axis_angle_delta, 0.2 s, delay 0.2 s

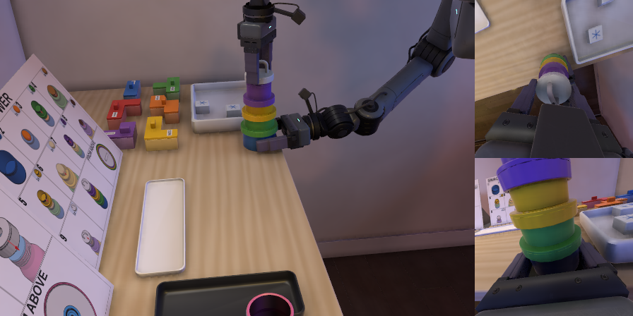R 480 -18 20, 86 51 -9, 51 -86 0, 81. L 475 -21 187, 0 0 -100, -8 -100 0, 66. Base. Camera 156 955 557, 31 -81 -50, -94 -35 -3

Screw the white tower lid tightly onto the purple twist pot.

right position: 0.0 0.0 0.0; rotation: -0.97 0.21 0.07 0.1; gripper: 7.3
left position: 0.0 0.0 -1.1; gripper: 6.2
base: 0.0 0.0 0.0
